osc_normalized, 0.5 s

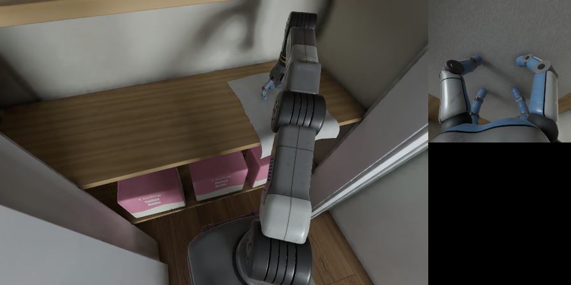R 469 -238 862, 0 0 -100, 100 2 0, 75, tips 0 -46 123, 44 0 122, 0 43 122, -45 0 123. Camera 9 128 1338, 55 -16 -82, -28 -96 0

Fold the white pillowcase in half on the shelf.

[-0.335, -0.013, 0.154, -0.007, -0.011, -0.001, -0.20, 0.000, 0.000, 0.000, 0.000, 0.000, 0.000, 0.000, 0.000, 0.000, 0.000, 0.000, 0.000]
